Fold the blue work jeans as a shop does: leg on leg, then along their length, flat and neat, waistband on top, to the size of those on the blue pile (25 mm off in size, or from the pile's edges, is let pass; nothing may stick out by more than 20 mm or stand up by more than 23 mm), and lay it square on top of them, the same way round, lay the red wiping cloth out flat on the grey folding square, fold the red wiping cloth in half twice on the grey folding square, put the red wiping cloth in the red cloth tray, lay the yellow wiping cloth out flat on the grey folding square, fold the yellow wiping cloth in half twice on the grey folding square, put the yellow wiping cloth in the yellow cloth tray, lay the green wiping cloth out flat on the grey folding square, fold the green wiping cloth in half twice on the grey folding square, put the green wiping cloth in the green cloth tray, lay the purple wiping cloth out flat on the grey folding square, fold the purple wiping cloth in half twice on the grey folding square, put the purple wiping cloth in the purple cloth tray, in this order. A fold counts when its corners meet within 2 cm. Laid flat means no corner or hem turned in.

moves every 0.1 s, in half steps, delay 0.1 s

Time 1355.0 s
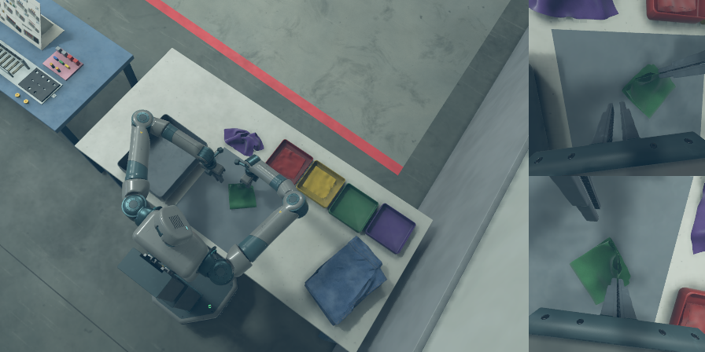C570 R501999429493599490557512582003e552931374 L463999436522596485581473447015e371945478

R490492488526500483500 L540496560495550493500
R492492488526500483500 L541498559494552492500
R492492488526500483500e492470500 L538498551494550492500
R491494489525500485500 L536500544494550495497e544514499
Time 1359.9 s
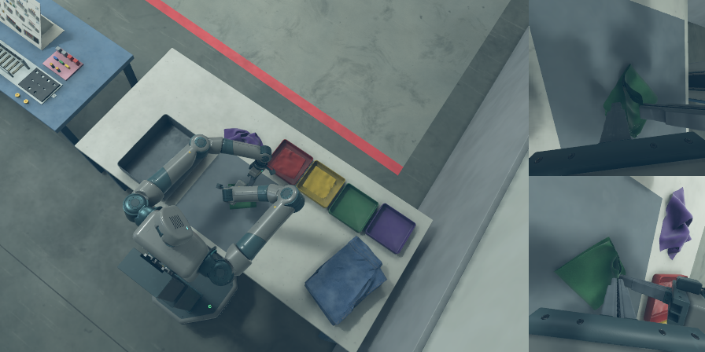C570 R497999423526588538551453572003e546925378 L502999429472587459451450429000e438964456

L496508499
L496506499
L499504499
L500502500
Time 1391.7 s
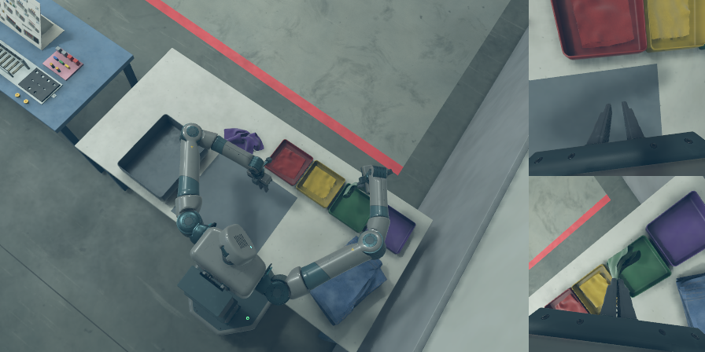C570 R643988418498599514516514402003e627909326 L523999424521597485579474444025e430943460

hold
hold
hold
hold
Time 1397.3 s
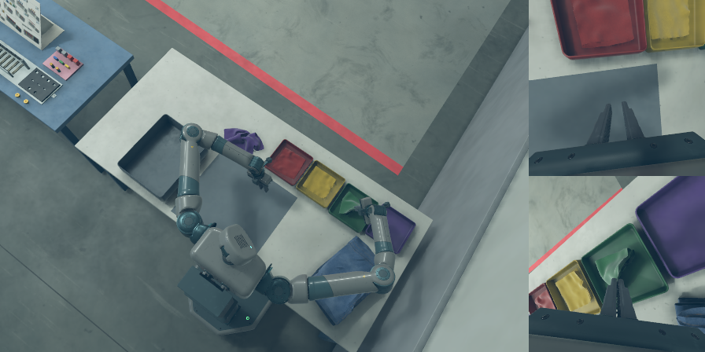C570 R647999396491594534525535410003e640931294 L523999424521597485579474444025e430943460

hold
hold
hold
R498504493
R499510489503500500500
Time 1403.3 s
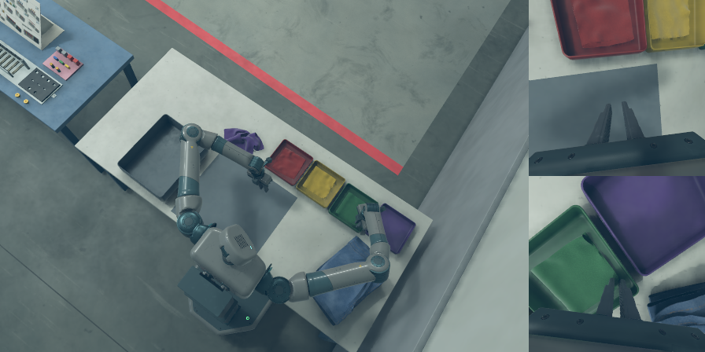C570 R652999379501600496518496402012e639937306 L523999424521597485579474444025e430944460

R500498492496502499500
R500496492e501514501
R498490493
R500482494e504514484
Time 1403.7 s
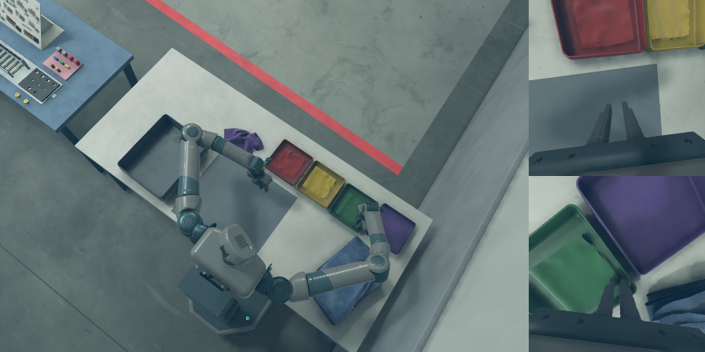C570 R652999378502600494517494402012e639937307 L523999424521597485579474444025e430944460

R498468496503500500500
R499456499506500500505
R499446499507500501500
R499442499
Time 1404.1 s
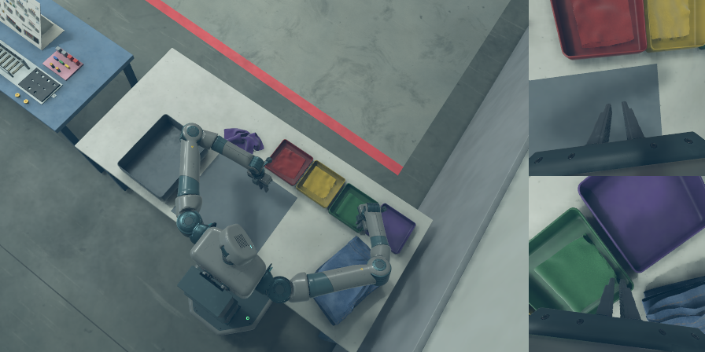C570 R652999377502600495517495402017e640937303 L523999424521597485579474444025e430943460

R496436499506500503500
R496434502504500501503
R497436503504500501500e498472487
R496446502504500501500
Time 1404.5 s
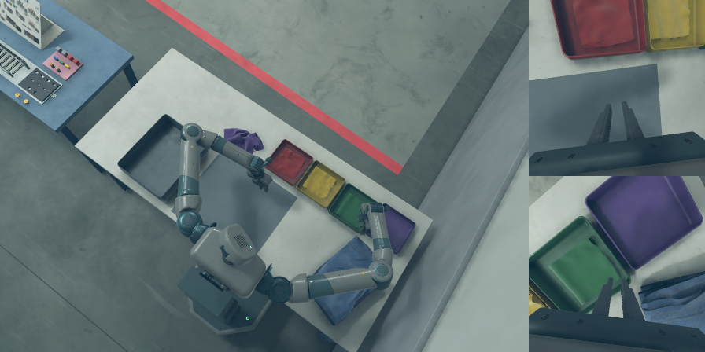C570 R652999378501600499517499401020e640934299 L523999424521597485579474444025e430943460

R497464500
hold
hold
R499496499
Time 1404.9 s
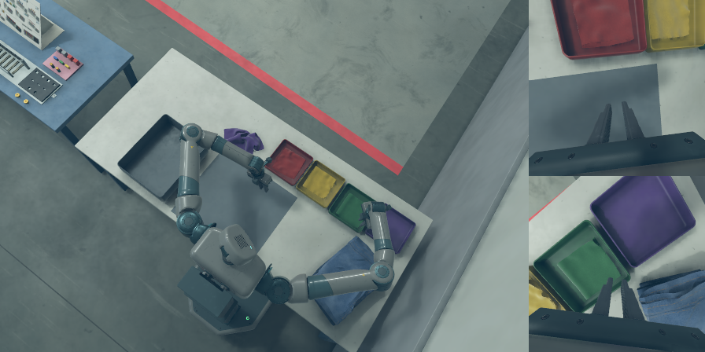C570 R652999378500600500517500401020e640931297 L523999424521597485579474444025e430943460

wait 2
R494496500500496500504 L499498501
R490496505500492500500 L500498506500500500504
R484494512500484500500 L502496513501500501500
R475492518500476500500 L504496517501500501497
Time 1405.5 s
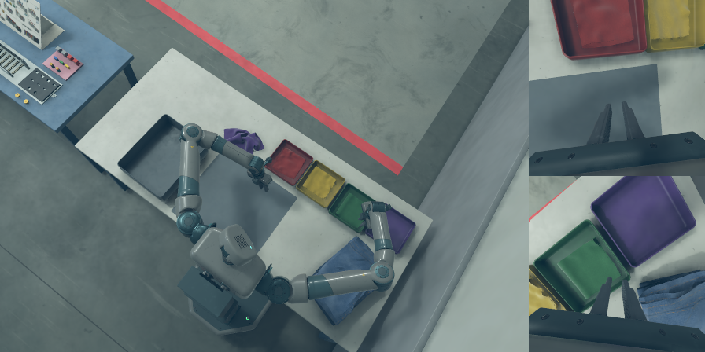C570 R652999378500600500518500402024e640931297 L523999424521597485579474444029e430943460

R468488523500466500500 L507494522
R463486526500460500500 L508492527503500503500
R459486527500454500500 L510492531
R456488530500450500500e493492534 L510492534503500503500
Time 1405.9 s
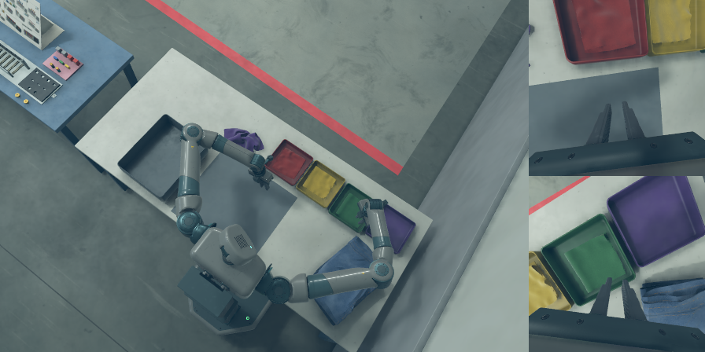C570 R648999381500600500533500406024e640930300 L524999427520597486579475444026e431943460

R455488532500448500500 L511492535502500504500
R453490533501448499500 L513492533502500504503
R456492530500450500500 L513492531504500504500
R462494527500454500504 L514492526
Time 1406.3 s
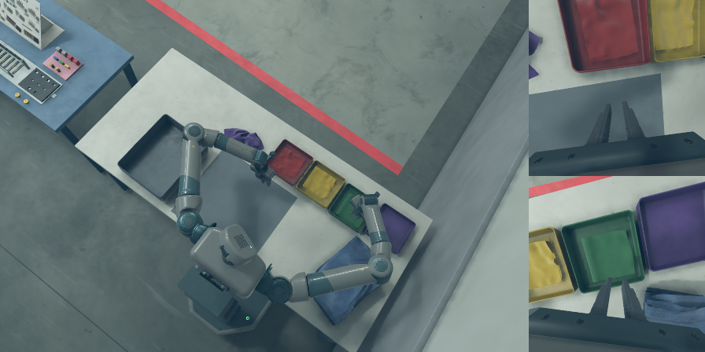C570 R641999386500600500557500418024e639929304 L526999433518597487579478444027e433942460

R464494524500456500500 L514492523503500503500
R467496521500456500500 L514494523503500503500
R467496521500456500500 L514494523502500504500
R467496524500456500500e490498532 L515494522504502504500
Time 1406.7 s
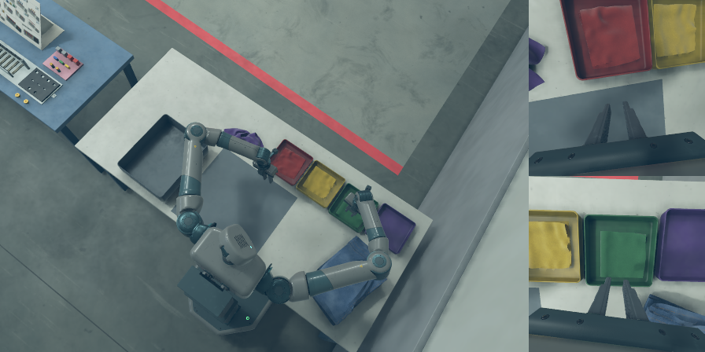C570 R636999390500600500576500435028e638929308 L529999437516598488580480443029e436941460

R467496524500456500500 L515494522e528490499
R466496523500456500500 L515494522504502504504
R464494524500456500500 L514494523
R464494524501456501500 L515494522503500503500
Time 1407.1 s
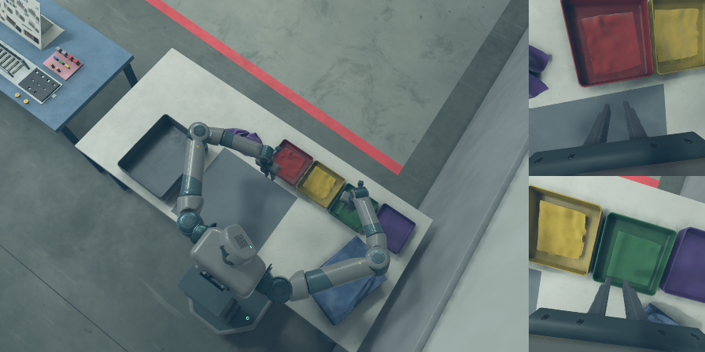C570 R631999394500600500589500455028e636929312 L531999441514598490580483442033e439940460

R464496524501454501500 L514494521503500503500
R466498523500454500500e490500532 L514494521503500506500
R466498523500454500500 L514494521
R467498524501456499505 L515494522504500504503
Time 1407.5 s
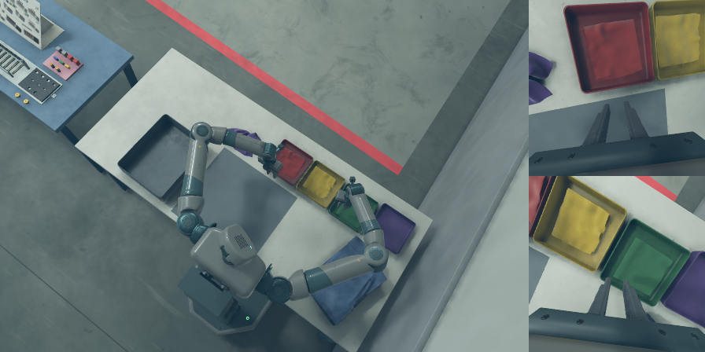C570 R626999398500600500597500478028e635930316 L534999444512599491580485442033e443939460

R467498524500456500500 L514496521503500503500
R467498524500456500500 L512496519503502503496
R468498523500456500497 L512496519503502503500
R468500523500456500500 L514496518503502503500
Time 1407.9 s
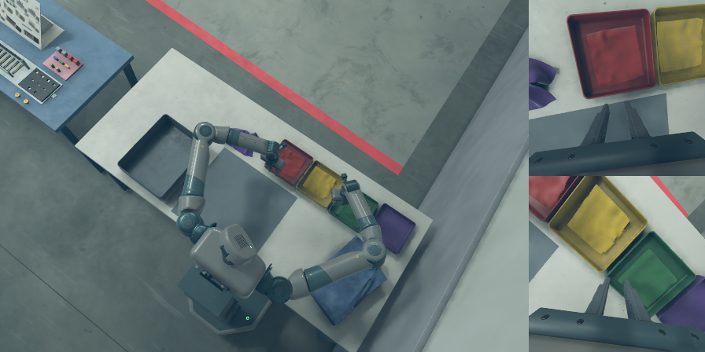C570 R621999402500600500600500502033e634930321 L536999448510599492580487441034e446938460

R468500523500458500500 L514498518503500503500
R468500523500458500500e487502532 L514498518503500503500
R466498523500456500500 L514498521503500503500
R464498524501454499500 L514496521503500503500
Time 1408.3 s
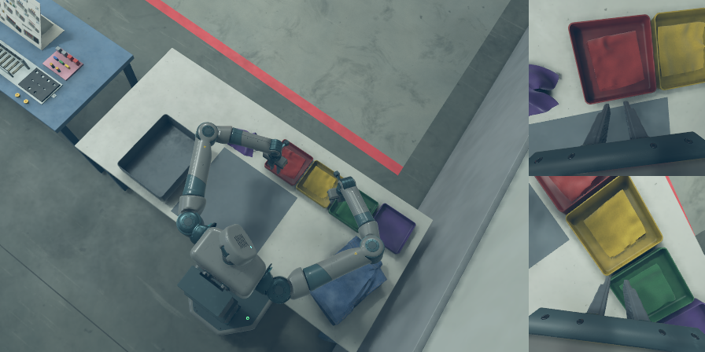C570 R617999406500600500597500525030e632930325 L538999451508599494580490441032e450938459

R464500524501454499504 L514498521503500503504
R463500526501452501500 L512498519503500503500
R462500527501450501500 L514498521
R462502527500450500500 L514498521503502503500
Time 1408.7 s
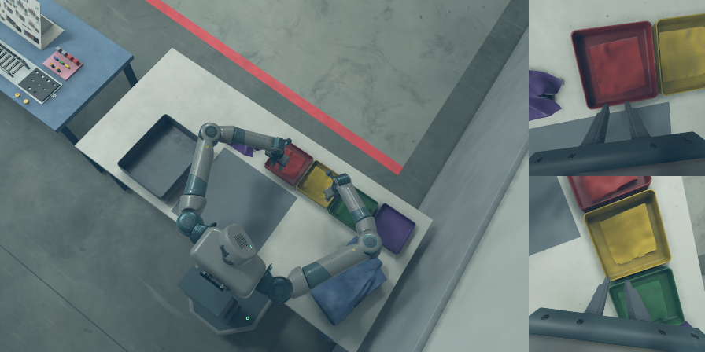C570 R611999410500600500588500548034e630931330 L541999454507600495580492441036e453937459

R462502527500448500500e478506542 L514496521
R462502527500448500500 L514496521503500503500
R463500526500450500500 L514496521503500503500
R464500527500450500500 L515496519503500503500
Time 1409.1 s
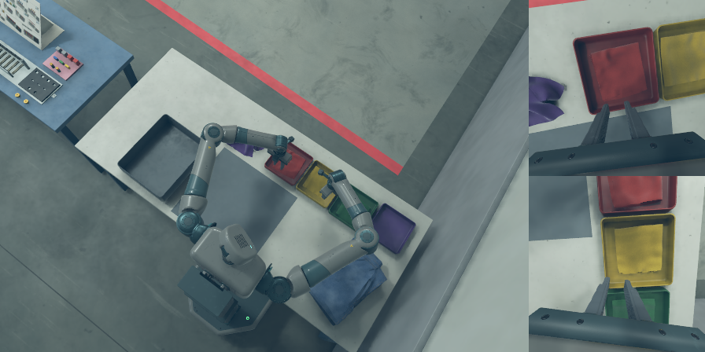C570 R606999415499600500571501570034e628932335 L543999457505600496580493440036e456938459

R466500526500452500500 L514498521
R467502524500452500500 L512498519503502503500
R468502523503454500500 L511498521
R468502523503456500500 L511498518
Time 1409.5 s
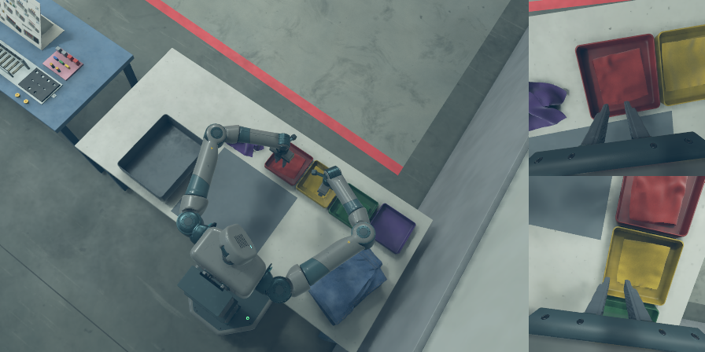C570 R600999419499600499550501586034e625933340 L545999461504600497580495440036e459938458

R470502521501460501500e480506531 L509498517503500503500
R471502520500462500504 L509498514503500503504
R473502518500466500500 L509496514
R475502515500470500500 L510496512
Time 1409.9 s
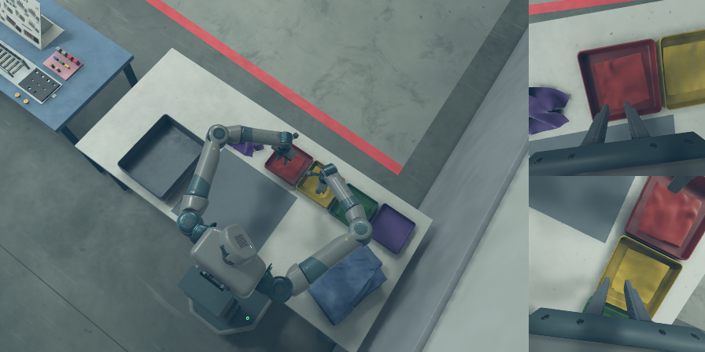C570 R596999423499600500529500596037e622933344 L547999464502600498579497439040e462938457

R479500511500474500497 L509496511
R483500509500480500500 L506498508
R487500505501484499500 L503498506
R492500503 L501500501501500501503
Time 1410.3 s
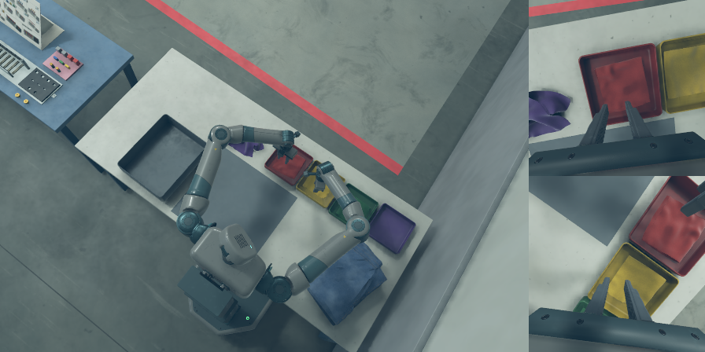C570 R593999426499600499514501599035e620934347 L549999466502600498579498439040e464939457

R494498500500494500500
R497498500 L499498499501500501495
R499498499500498500504 L499498499
hold
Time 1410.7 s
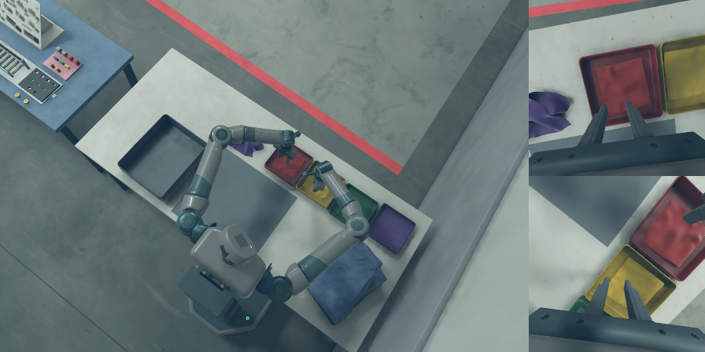C570 R592999426499600500510500600035e620934348 L549999466501600499579498439038e465939456

hold
hold
hold
hold
R499498499500500500503
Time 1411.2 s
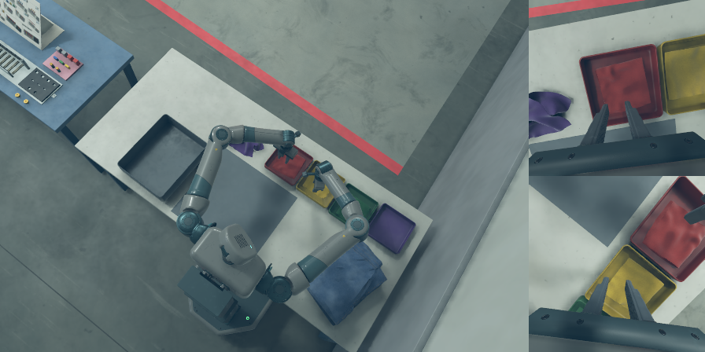C570 R592999426500600500509500600039e620934348 L549999466501600499579498439038e465939456

hold
R499498499500500500494 B500505500
B499514500
B499524499
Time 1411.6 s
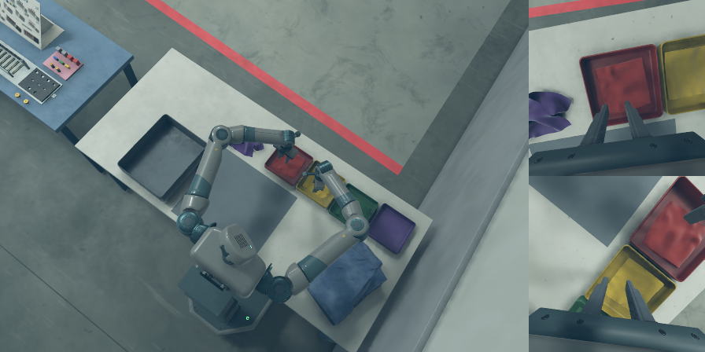C570 R591999426499600500509500600036e619934348 L549999466501600499579499439038e465939457

B498534499
B498544499
B497552499
B497558499
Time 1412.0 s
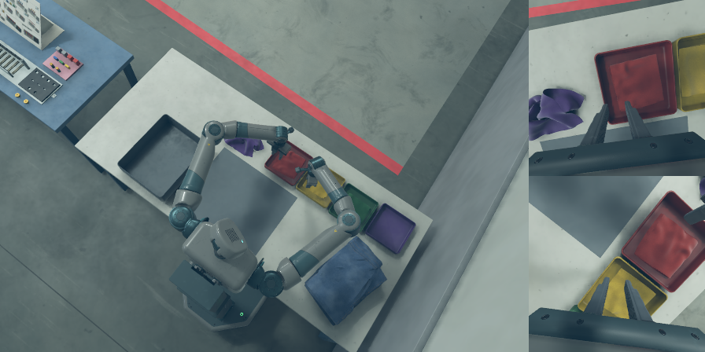C570 R580999433499600500510500600036e608934355 L538999473501600499579499439038e454939464

B497563499
B497567499
B496570499
B496571499
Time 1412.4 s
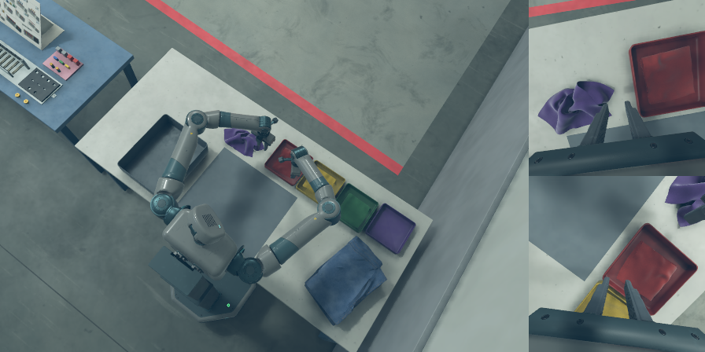C570 R559999447499600500510500600036e586934369 L517999487501600499579499439038e432939478

B496571499
B496569499
B496565499
B497560499
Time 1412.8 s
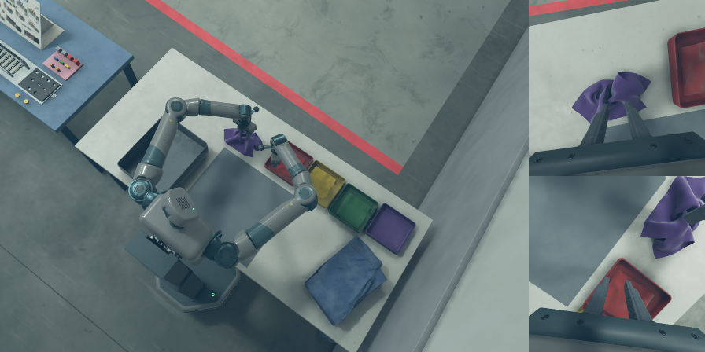C570 R534999463500600500510501599036e562934384 L492999503501600499579498438038e408939494

B498554499
B498547499
B498538499
B498528500
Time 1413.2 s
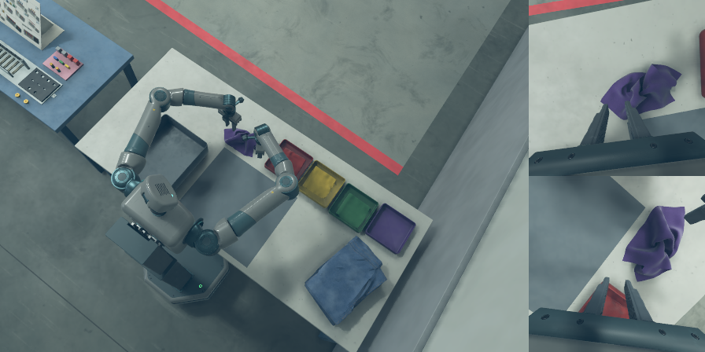C570 R515999475500600499511501599036e542934396 L473999516501600499579498438038e389939506

B499518500
B500508500
hold
hold
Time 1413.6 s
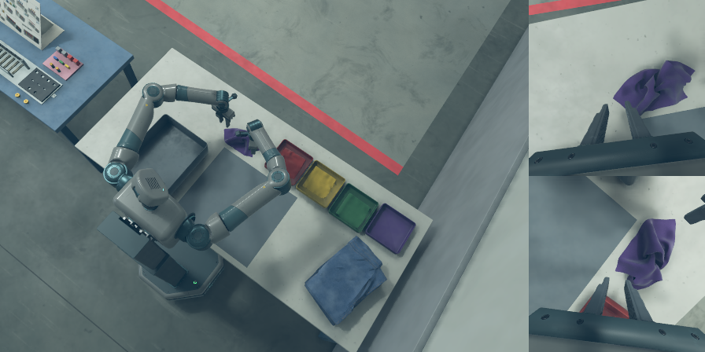C570 R508999480500600499511501599036e535934401 L466999520501600499579498438038e382939511

hold
hold
hold
hold
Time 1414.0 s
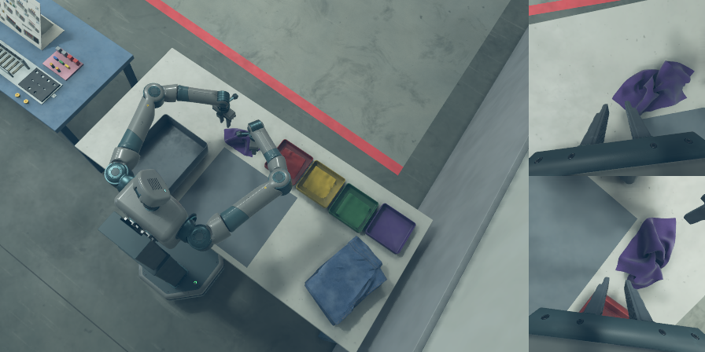C570 R508999479499600500511500599036e535934401 L466999520501600499579499438038e382939511

hold
hold
R497502497500496500500 L499500499
R496504496500490500500 L499502499
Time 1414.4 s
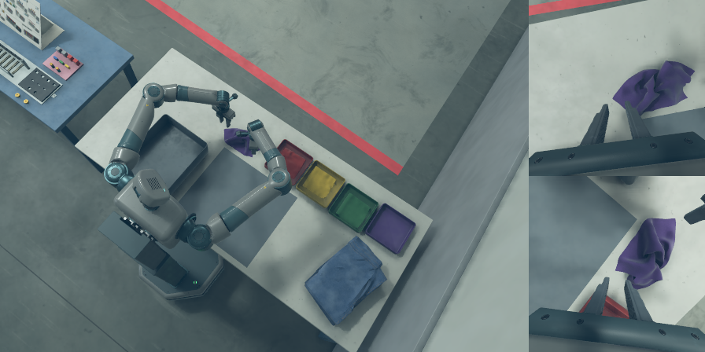C570 R508999479499600500511500599036e535934401 L466999520501600499579498438038e382939511

R491510495501482499500 L496508499
R487516494503474500500 L494512500
R485522492503466500500 L496516502500498500500
R484526494503460500500 L496518502
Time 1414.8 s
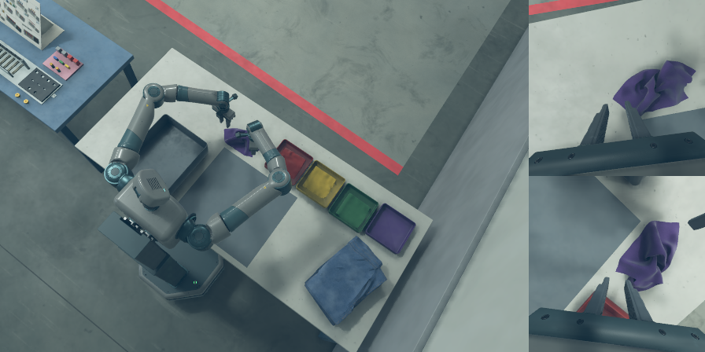C570 R507999479500600500503500600036e535935401 L466999520501600499579498438038e382939511

R485528492503458500500 L496522502
R485528492503458500500 L496524502
R490528493503462500500 L496526499
R493528493501464501500e499518501 L497524497
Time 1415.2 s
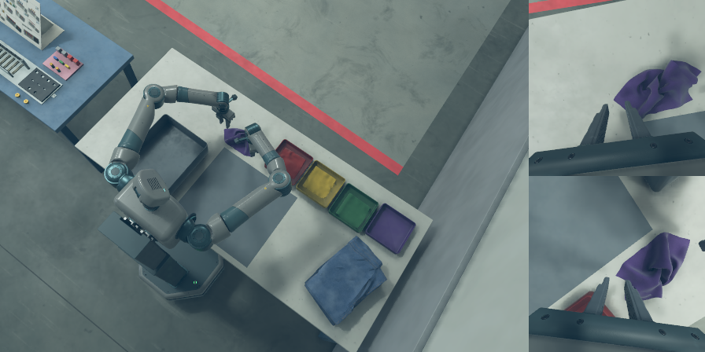C570 R505999478500600501481499598036e536939400 L465999521501600499579499439038e382942511

R496530496501468501500 L497526497e507516498
R500532497500470500500 L499528499
R500532500500472500500 L499528499
R503536500500472500500 L500532497
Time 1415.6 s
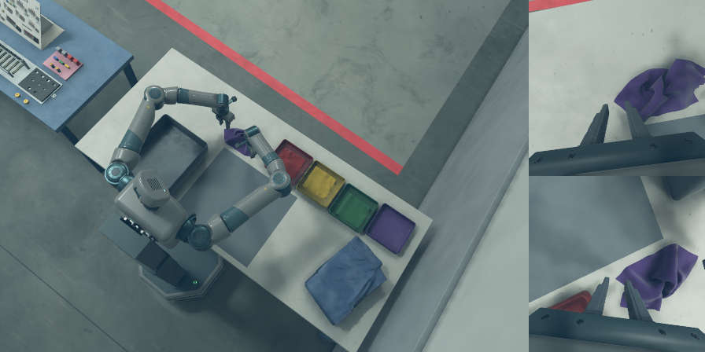C570 R504999478499600502464498593036e536941400 L465999521501600499579498439038e382944511

R504534501500474500500 L497532497
R503530503500478500500 L499530499
R501526501500482500500 L497524497
R500518500501488499500 L500518497
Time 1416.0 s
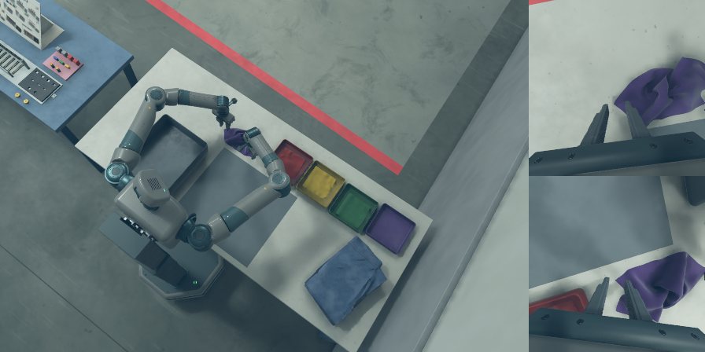C570 R505999478499600501451498587036e535944401 L465999521501600499579498439038e383947511

R501510499503492500500
hold
hold
R499498499500500500500
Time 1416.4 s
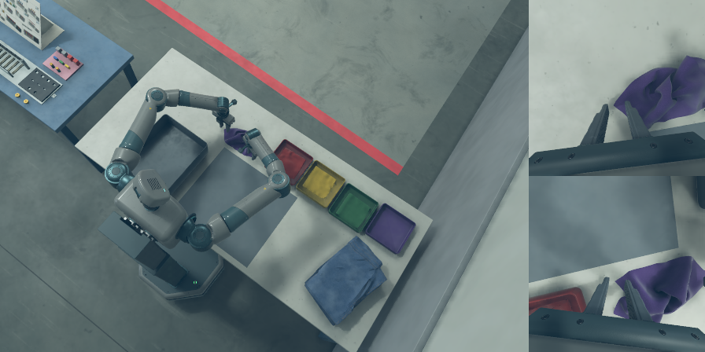C570 R505999478499600502446498584036e535946401 L465999521501600499579498439038e383948511

L499498499
hold
hold
hold
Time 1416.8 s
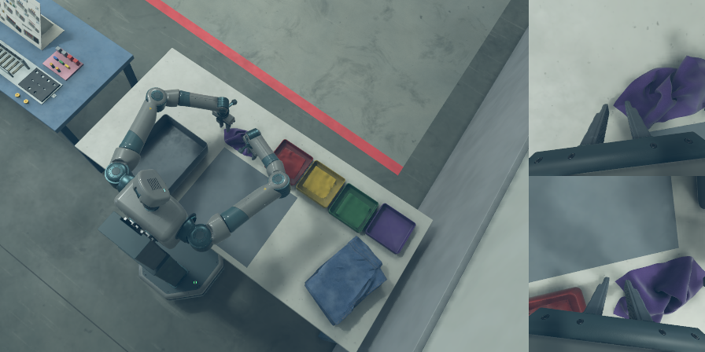C570 R505999478498600502446498584036e535946401 L465999521501600499579498439038e383948511

hold
L496498499
hold
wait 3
R500500497 L500500497
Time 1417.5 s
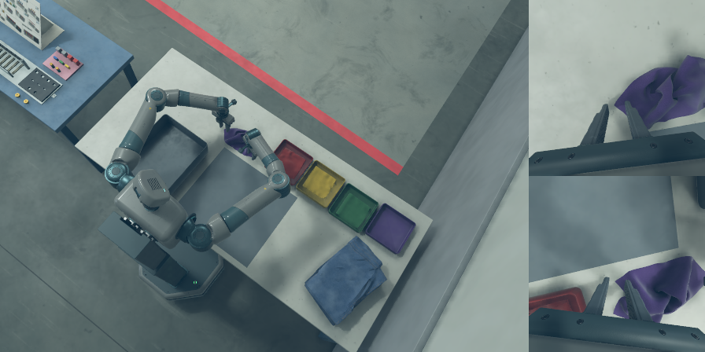C570 R505999478499600502446498584036e535946401 L465999521501600499579498439038e383948511

R500504497 L500502497
R500508497 L500506500
R500512497 L500510500
R500516497 L499514499
R500518497 L497516497
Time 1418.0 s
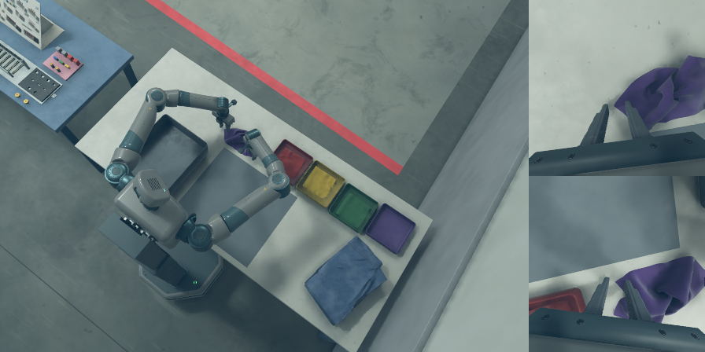C570 R505999478498600502446498584036e535947401 L465999521501600499579498439038e383949511

R501518499 L497516497
R501516499 L499516499
R500514497 L500512497
R499510499500500500497 L501508499501500499496
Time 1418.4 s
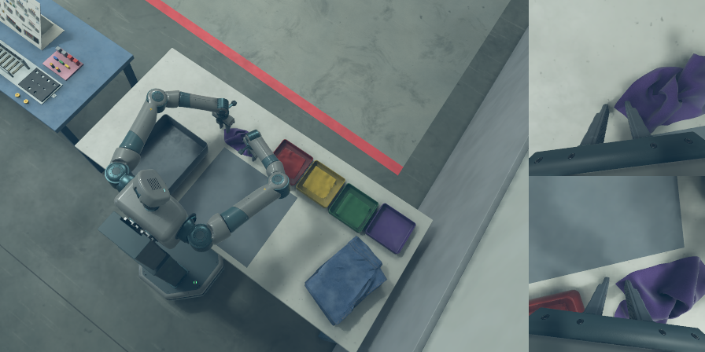C570 R505999478498600502446498584036e535949402 L465999521501600499579498439038e383951511

R499506499500500500507 L500506497
R497506500500500500497 L501506496500500500494
L501506496
R494506500500500500497 L503506494500500500496
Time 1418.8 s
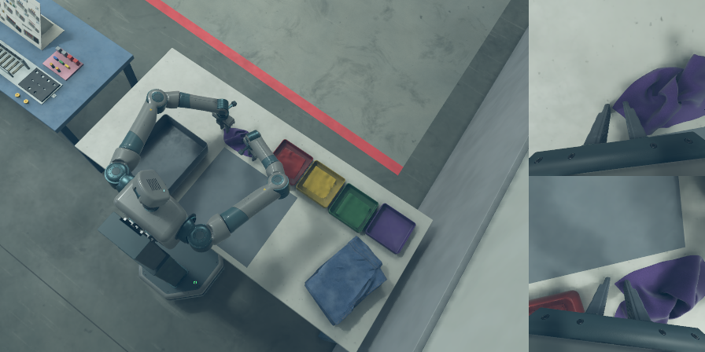C570 R505999478498600502446497584030e535950402 L465999521502600499579498439030e383951511

R494506500 L503506494
R493506502500500500496 L503506494500500500497
R494506503 L503506494
R494506503500500500497 L505506494500500500497
